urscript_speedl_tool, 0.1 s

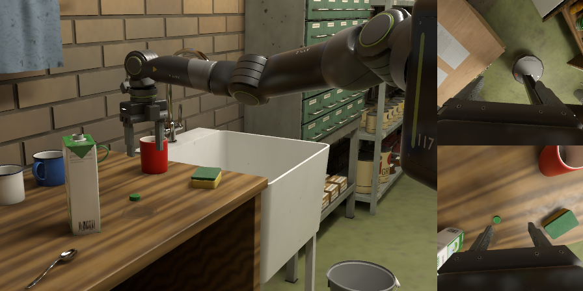R -183 333 1257, 0 100 0, 73 1 68, 75. L 211 70 263, 0 100 0, -25 0 97, 110. Camera 450, 0 25 97, 100 0 0

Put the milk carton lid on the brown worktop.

speedl(in_tool([0.010, 0.005, -0.008, 0.00, 0.00, 0.00]), a=5) # right
rq_move(81) # right
speedl(in_tool([0.000, 0.000, 0.000, 0.00, 0.00, 0.00]), a=5) # left
rq_move(0) # left
